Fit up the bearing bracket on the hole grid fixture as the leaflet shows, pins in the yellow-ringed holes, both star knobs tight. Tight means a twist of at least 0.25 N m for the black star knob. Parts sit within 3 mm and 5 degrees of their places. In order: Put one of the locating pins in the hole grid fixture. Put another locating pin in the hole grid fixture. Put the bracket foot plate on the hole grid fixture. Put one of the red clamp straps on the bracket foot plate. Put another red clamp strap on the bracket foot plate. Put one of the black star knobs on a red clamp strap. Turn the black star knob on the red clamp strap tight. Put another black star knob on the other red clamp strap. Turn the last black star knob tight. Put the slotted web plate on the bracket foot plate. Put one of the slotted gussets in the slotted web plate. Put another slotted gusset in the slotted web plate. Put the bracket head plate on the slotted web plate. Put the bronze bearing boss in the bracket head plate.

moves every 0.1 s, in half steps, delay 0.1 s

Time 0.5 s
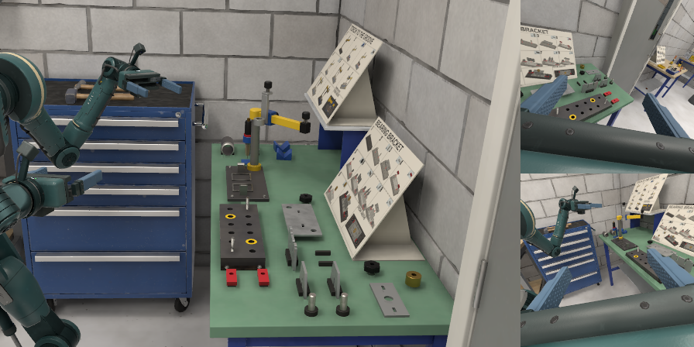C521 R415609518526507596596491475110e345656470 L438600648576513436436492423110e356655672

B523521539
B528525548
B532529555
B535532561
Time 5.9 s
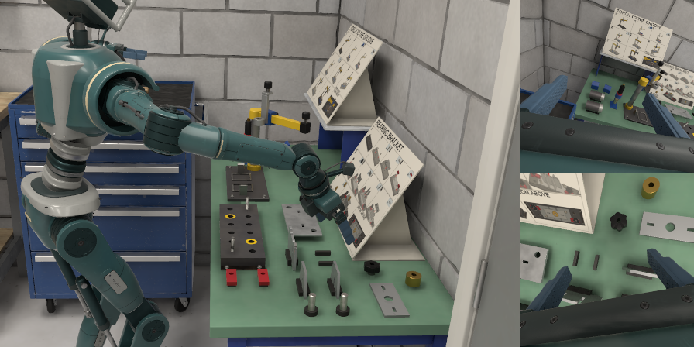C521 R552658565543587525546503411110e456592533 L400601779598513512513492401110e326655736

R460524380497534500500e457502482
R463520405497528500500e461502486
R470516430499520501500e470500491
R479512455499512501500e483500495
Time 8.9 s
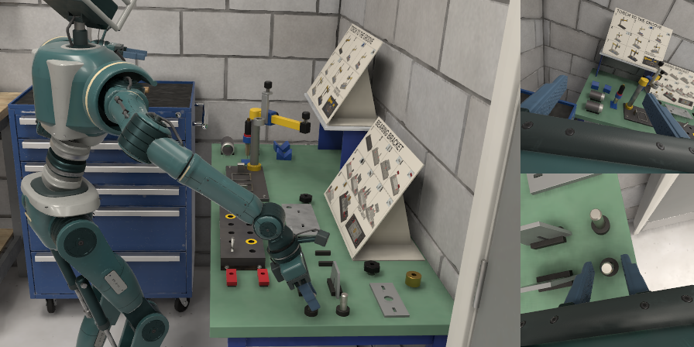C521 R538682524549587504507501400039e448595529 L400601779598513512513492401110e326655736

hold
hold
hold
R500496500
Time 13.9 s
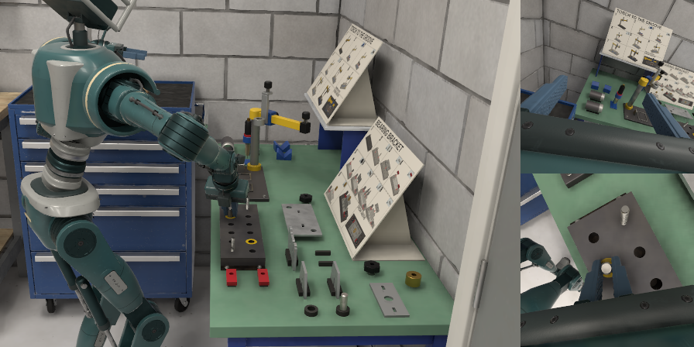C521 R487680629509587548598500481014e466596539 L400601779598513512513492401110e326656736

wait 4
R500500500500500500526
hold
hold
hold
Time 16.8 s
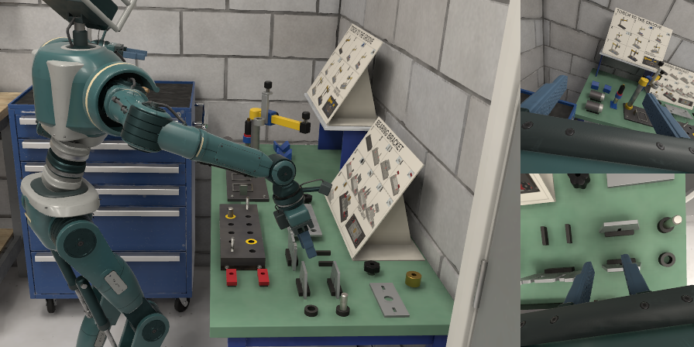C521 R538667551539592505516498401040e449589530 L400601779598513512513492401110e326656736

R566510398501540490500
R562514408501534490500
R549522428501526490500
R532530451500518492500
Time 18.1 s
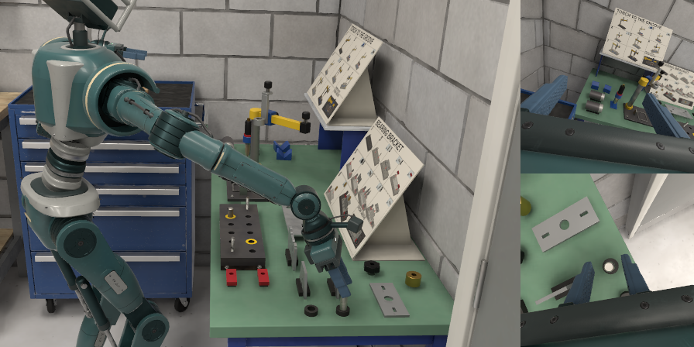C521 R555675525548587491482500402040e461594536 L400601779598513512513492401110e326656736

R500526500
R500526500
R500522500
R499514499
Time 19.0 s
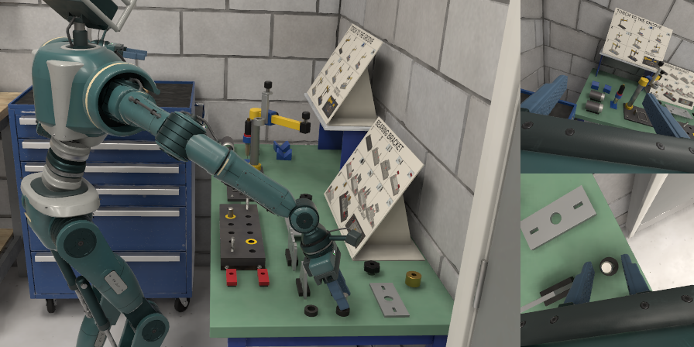C521 R555681525548587491482500402040e464596538 L400601779598513512513492401110e326656736

hold
hold
hold
hold
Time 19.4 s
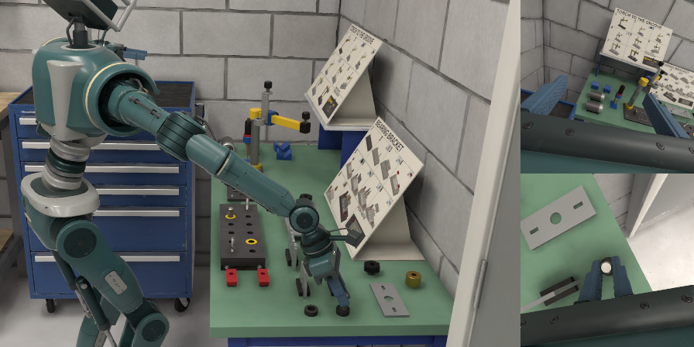C521 R555681525548587491482500402015e464596538 L400601779598513512513492401110e326656736

R500488500
R500466500
R485448505500496500500
R452438510500488503500e432476464
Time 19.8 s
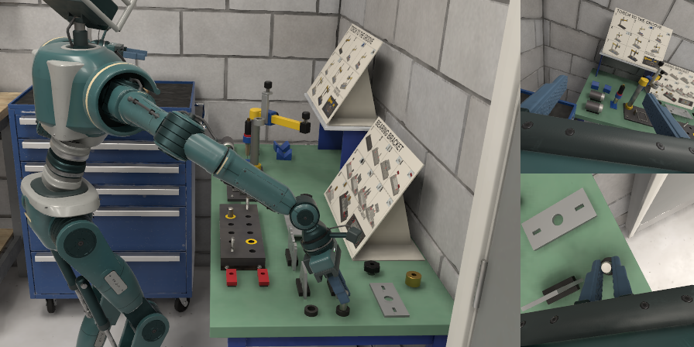C521 R555680525548588491482500402014e463595537 L400601779598513512513492401110e326656736

R421448522502478504500e412472459
R399472534502474504500e405472463
R397492554502470504500e410472473
R406500576502468504500e430474484
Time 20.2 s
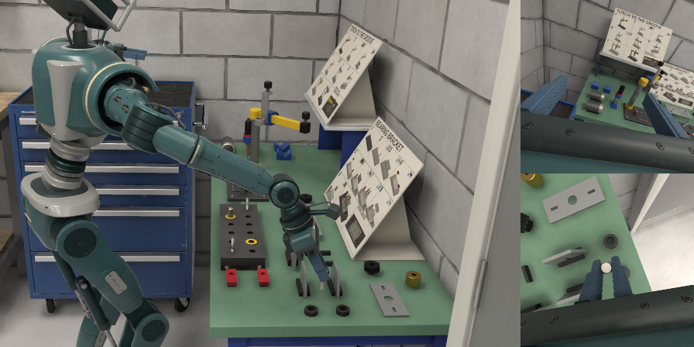C521 R540668529547588497495500400014e446589529 L400601779598513512513492401110e326656736

R418502596500466503500e447474492
R430502607501464501500e463484495
R438502612501464501500e474486498
R446500616503466500500e489492500
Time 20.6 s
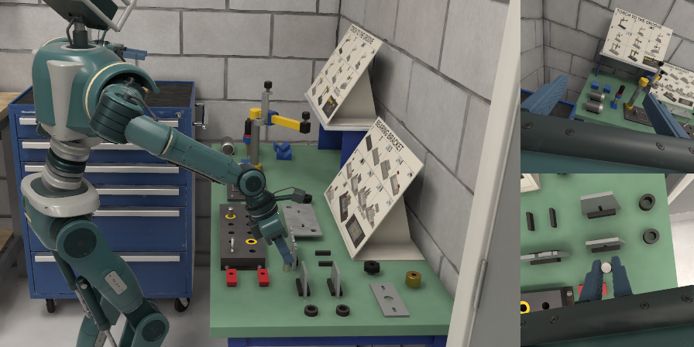C521 R522668548545589508519500402014e434584527 L400601779598513512513492401110e326656736

R448502619503466500500e497496500
R450502618503468500500e506502500
R453506612503472497500e513508501
R459508602503476497500e523512502
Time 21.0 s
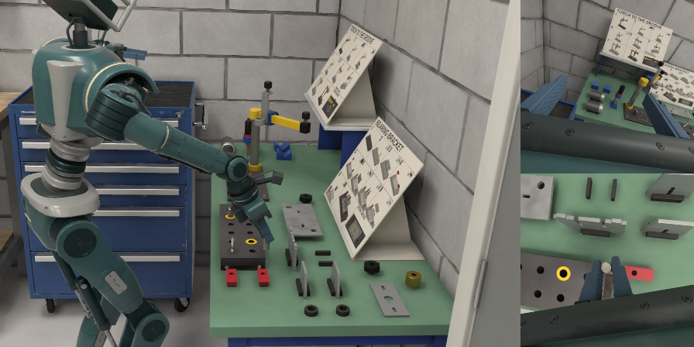C521 R511668572542589520542500409014e433583527 L400601779598513512513492401110e326656736

R467514582501480499500e524518501
R476520557501486499500e526514502
R485518533501492499500e519512504
R492510514
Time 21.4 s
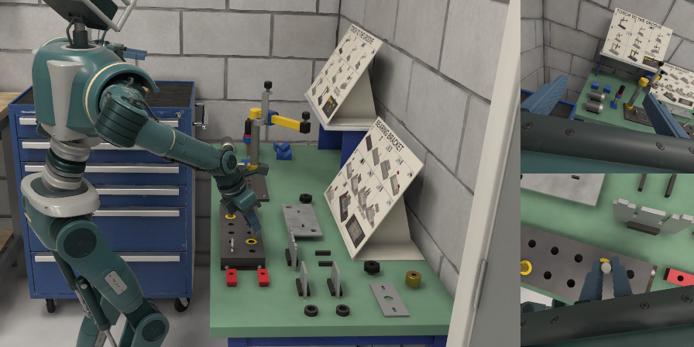C521 R504671590540588527555500417014e438586527 L400601779598513512513492401110e326656736

R499502504
hold
hold
hold
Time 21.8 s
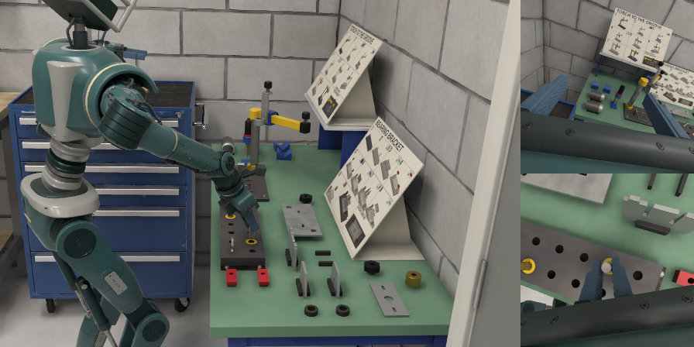C521 R503672592540587528556500417014e439587527 L400601779598513512513492401110e326656736

hold
R499504499
R499510499
R500512500
R500512500
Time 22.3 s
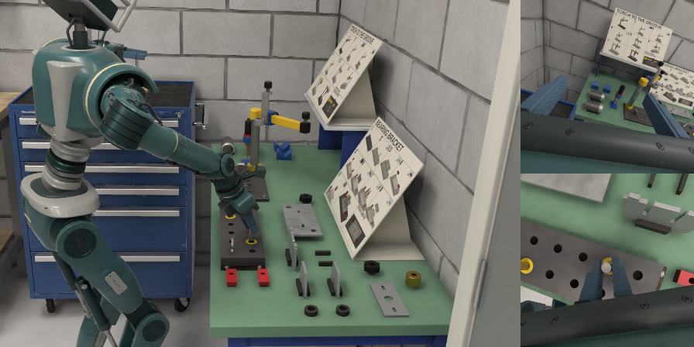C521 R503673592540587528556500417014e439587527 L400601779598513512513492401110e326656736

R500510500
R500510500
R500512500
R500512500501500499500
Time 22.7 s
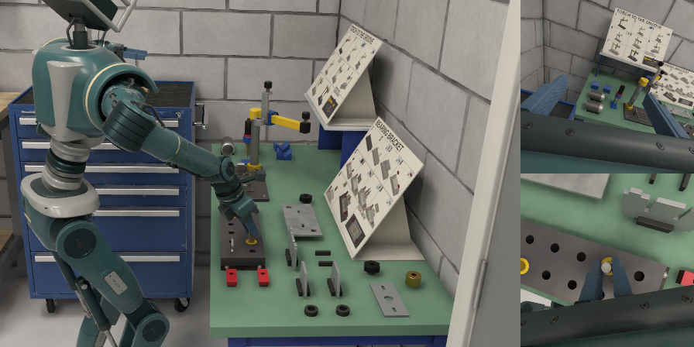C521 R503676592540587528556500417014e440588528 L400601779598513512513492401110e326656736

R500510500
R500510500
R500512500
R500512500
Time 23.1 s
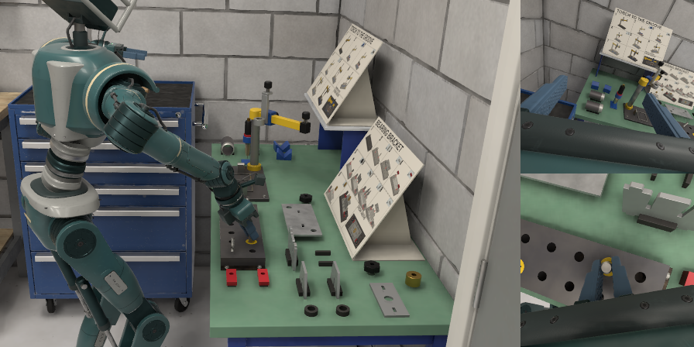C521 R503679592540587528556501417014e442589528 L400601779598513512513492401110e326656736

R500510500
R500508500
hold
R499506499
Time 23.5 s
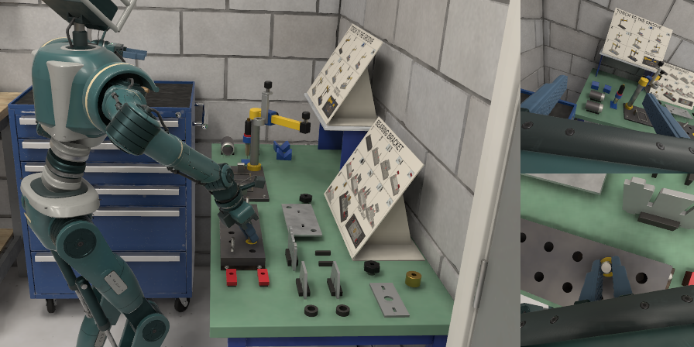C521 R503680592541587528556501417014e443590528 L400601779598513512513492401110e326656736

R500500500
hold
hold
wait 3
R500500500500500500540
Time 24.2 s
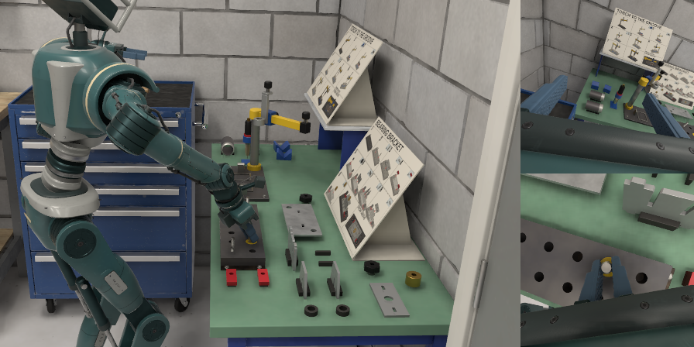C521 R503680592540587528556501417014e443590528 L400601779598513512513492401110e326656736

R500500500500500500540
R500500500500500500540
R500500500500500500540
R499500499500500500540
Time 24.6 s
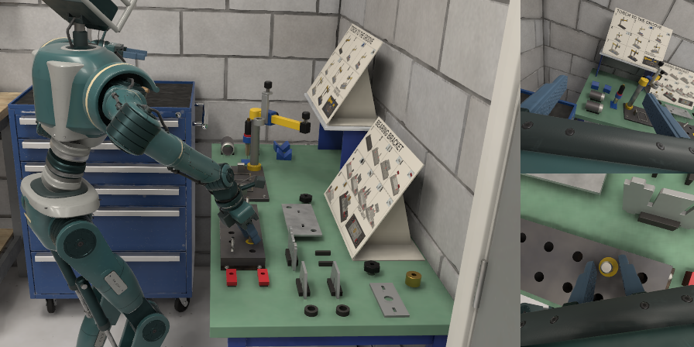C521 R503680592540587528556501417037e443590528 L400601779598513512513492401110e326656736

R499500499500500500540
R500500500500500500540
R500500500500500500540
R500500500500500500539
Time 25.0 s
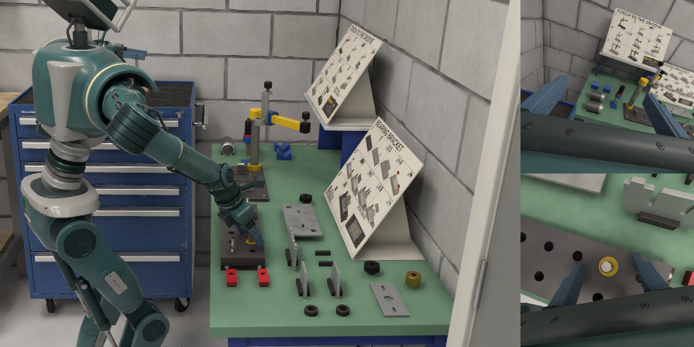C521 R503680592540587528556501417069e442590528 L400601779598513512513492401110e326656736

hold
hold
hold
hold
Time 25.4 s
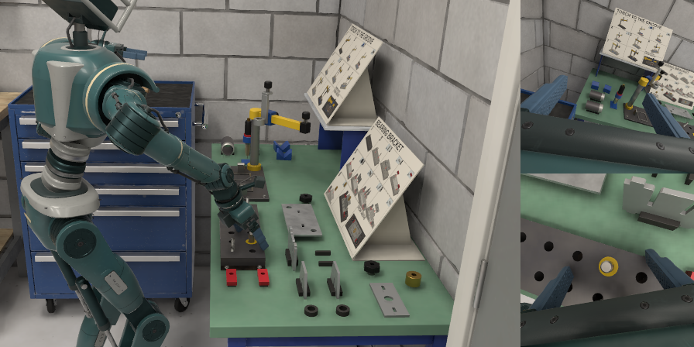C521 R503680592540587528556501417108e442590528 L400601779598513512513492401110e326656736

hold
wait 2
R500488500
R500468500
R515452514493490502500
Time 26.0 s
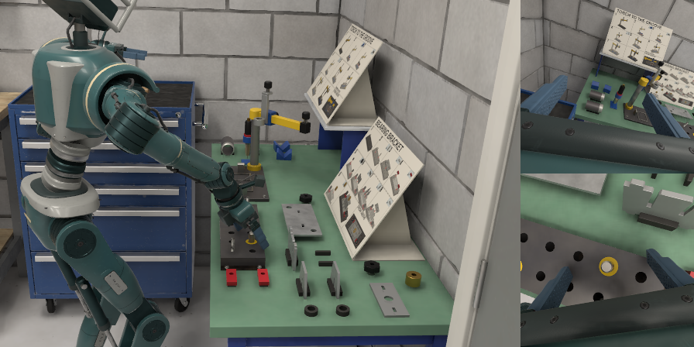C521 R503678592540587528556501417108e442589528 L400601779598513512513492401110e326656736

R537448540482474505500
R556458563473460508500
R566476576469452509500
R568490580468446511500
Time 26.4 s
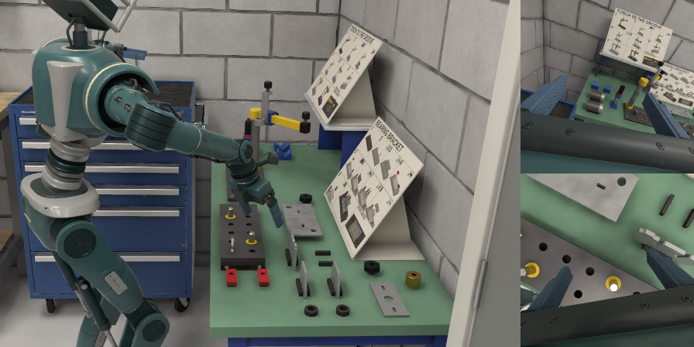C521 R509669599533591524569493428108e450589531 L400601779598513512513492401110e326656736

R566498579471444514500
R566502579472444515500
R566508579475442515500
R562520575479444516500e588534610
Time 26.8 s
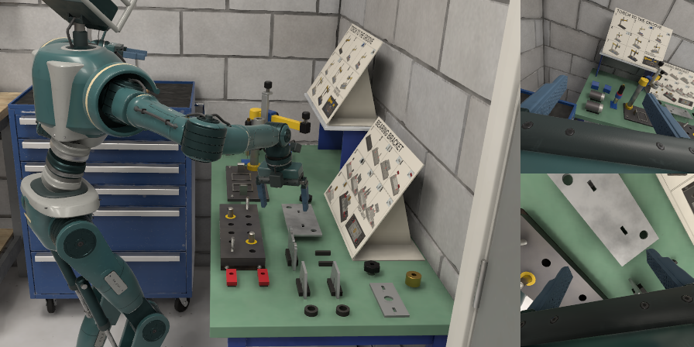C521 R525668618514598511595490469108e475600547 L400601779598513512513492401110e326656736

R556534566482452516500e571524608
R543542551486462512500
R525546529492472509500
R510536510496484504500
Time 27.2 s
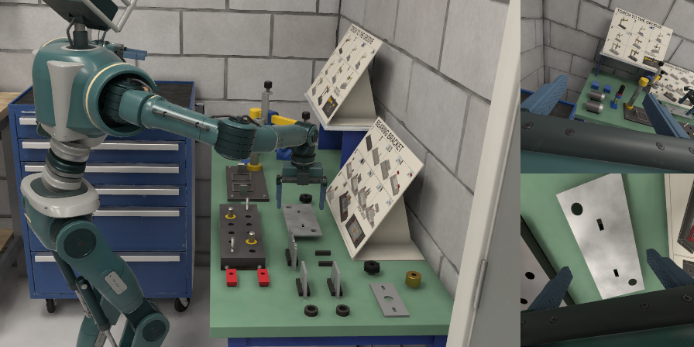C521 R536675631501600502600499503108e491606569 L400601779598513512513492401110e326656736

R503518500
R500504500
hold
hold
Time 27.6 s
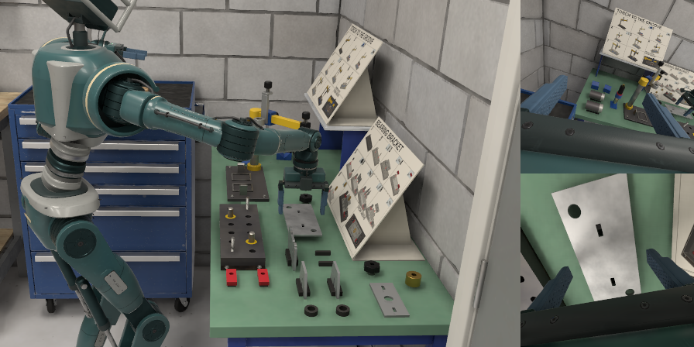C521 R537679632500600501600500507108e492608573 L400601779598513512513492401110e326656736

R501512499499500499500
R500522497
R499528499499498499500
R500524500
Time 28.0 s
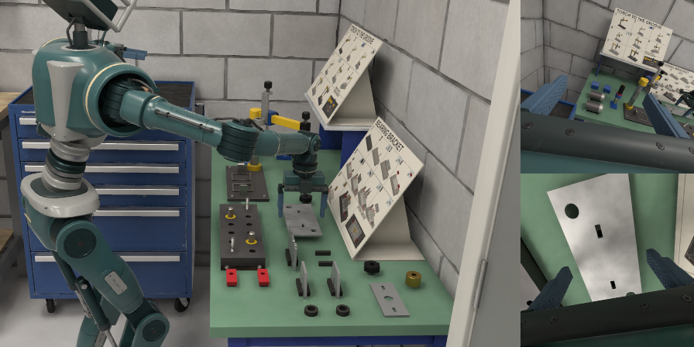C521 R537682631500600500600500507108e492609573 L400601779598513512513492401110e326656736

R500514500
hold
hold
R500500500
R500500500500500500460
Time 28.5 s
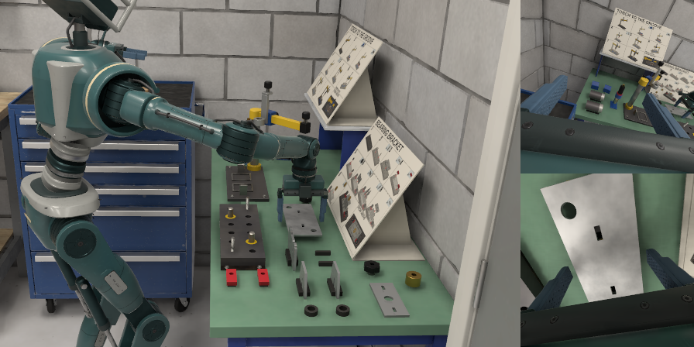C521 R537685631501600500600499508108e492610574 L400601779598513512513492401110e326656736

R500500500500500500460
R500500500500500500460
R500500500500500500460
R500500500500500500460
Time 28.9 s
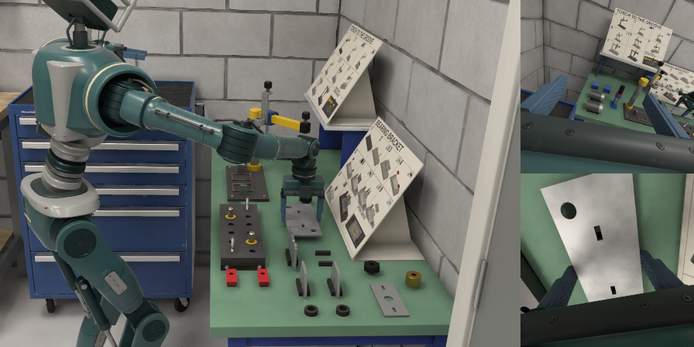C521 R537685631501600500600499508090e492610574 L400601779598513512513492401110e326656736

R500500500500500500490
R500498500500500500490
R500480500500500500490
R499454501
R490418502
R472398501
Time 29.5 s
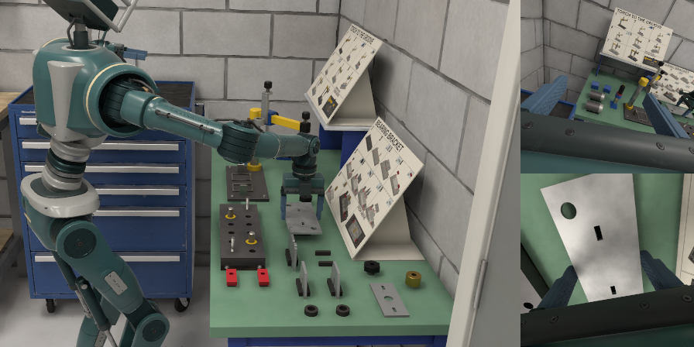C521 R536681631500600500600500508090e492609573 L401601779598513512513492401110e326656736

R439418495
R409452486
R402480458
R416490432
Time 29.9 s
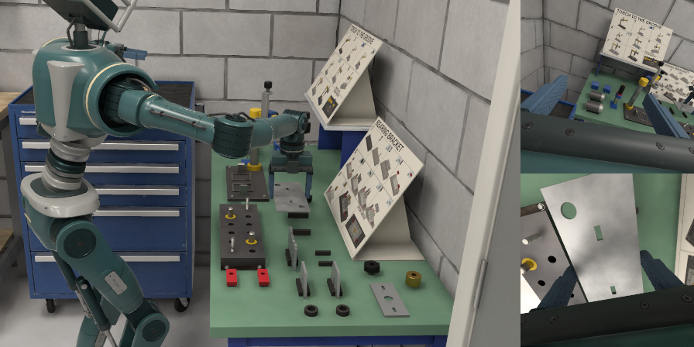C521 R524666630501600500600499508090e488603564 L400601779598513512513492401110e326656736

R441506417
R462518423
R480530445
R489534473500502500500
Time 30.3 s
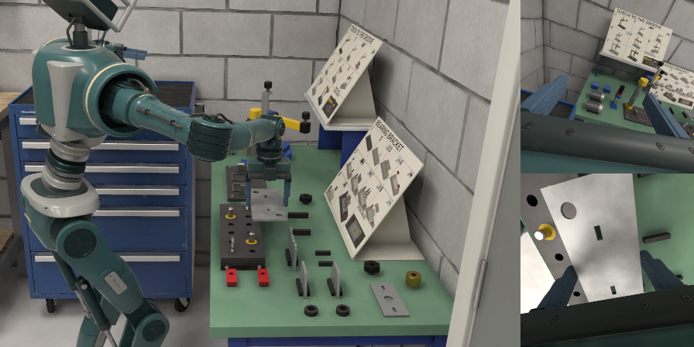C521 R512667616501600500600499508090e477600548 L400601779598513512513492401110e326656736

R497522492
R500504497
hold
hold
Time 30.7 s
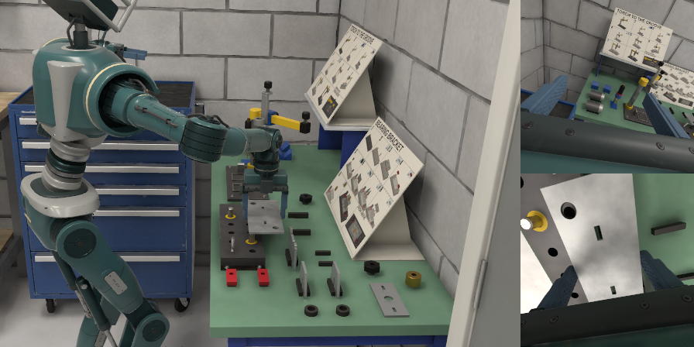C521 R510674611501600500600499507090e475600547 L400601779598513512513492401110e326656736

hold
R479494499
R456494497499498501500
R442494495
R443496496500498503500
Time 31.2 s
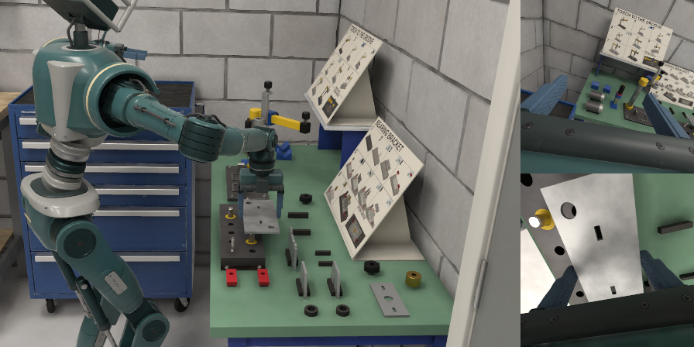C521 R507673611501600500600499507090e474599545 L401601779598513512513492401110e326656736

R452498496500498503500
R465500497
R480498498
hold
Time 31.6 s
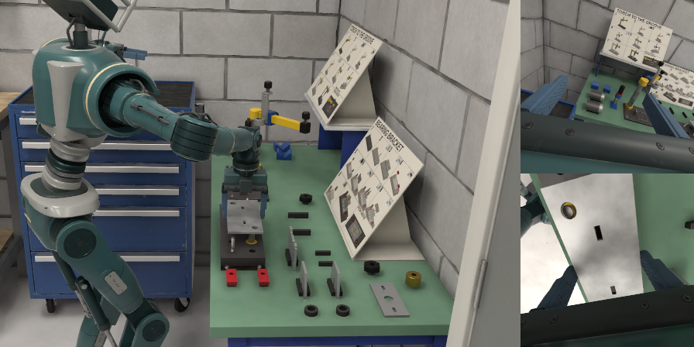C521 R496674610499600500600501509090e470598542 L400601779598513512513492401110e326656736

hold
hold
R500496500
R500498500
R500502500
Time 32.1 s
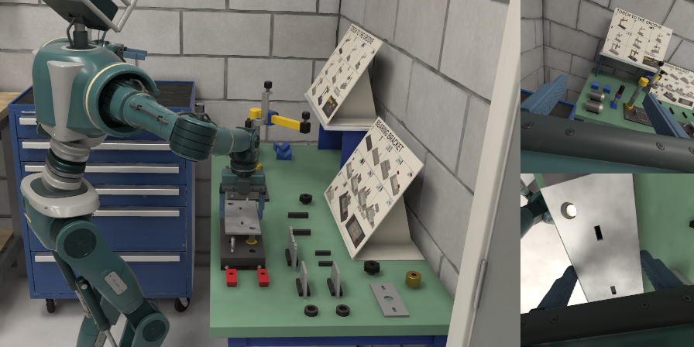C521 R495674609499600500600501509090e470598542 L400601779598513512513492401110e326656736

R500504500
R499506501499500499500
R499506501
R499506501
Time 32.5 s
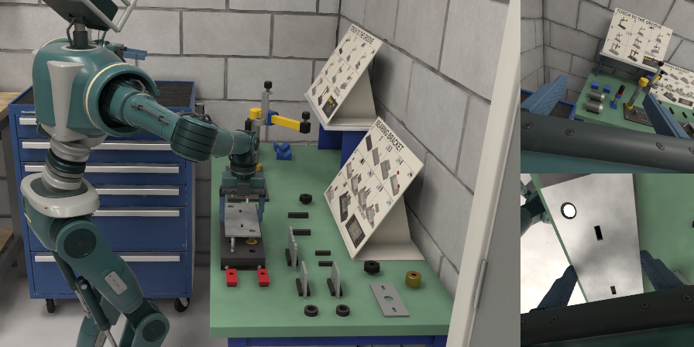C521 R494676609499600499600501509090e471598543 L400601779598513512513492401110e326656736

R501506501
R501506501
R500506500
R500506500
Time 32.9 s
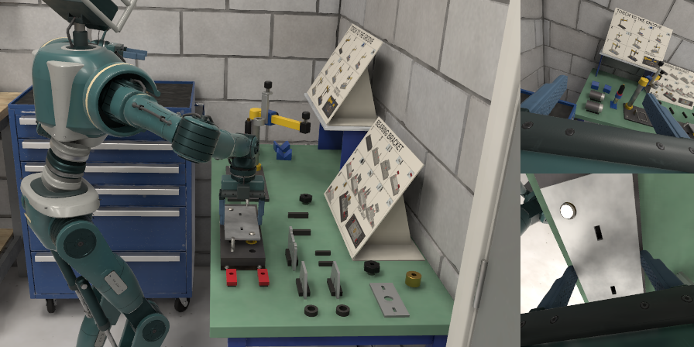C521 R494678609499600499600501509090e471599543 L400601779598513512513492401110e326656736

R500506500
R501506501
R501508501
R501506501
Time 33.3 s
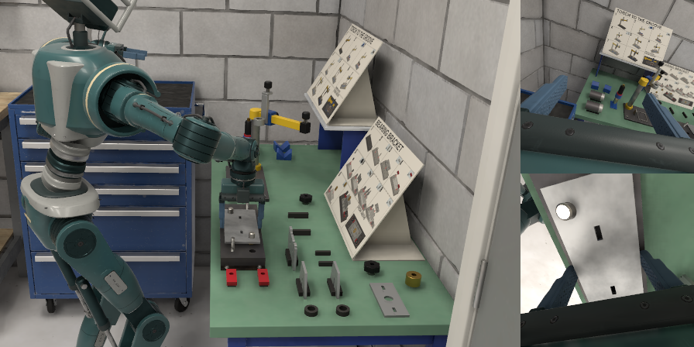C521 R494681609499600499600501508090e472599544 L400601779598513512513492401110e326656736

R500504500
R500494500
hold
hold
